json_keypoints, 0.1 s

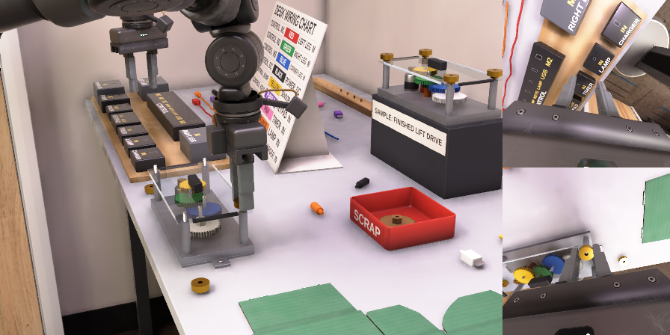R 495 -335 890, 1 -1 -100, 1 -100 1, 24. L 433 192 954, 0 0 -100, -94 -33 0, 35. Base. Camera 251 -1207 1272, 27 90 -35, 95 -30 -3
{"right": {"points": [494.0, -333.8, 1009.9, 494.9, -312.6, 889.7, 495.5, -357.0, 890.1]}, "left": {"points": [433.5, 192.1, 1073.5, 407.5, 182.8, 953.6, 459.5, 200.8, 953.5]}, "base": [0.0, 0.0, 0.000]}

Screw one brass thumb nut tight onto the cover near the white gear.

{"right": {"points": [494.2, -333.9, 1009.7, 494.9, -305.6, 889.5, 495.7, -364.1, 890.0]}, "left": {"points": [433.5, 192.0, 1073.5, 407.6, 182.7, 953.6, 459.5, 200.7, 953.5]}, "base": [0.1, 0.0, 0.000]}
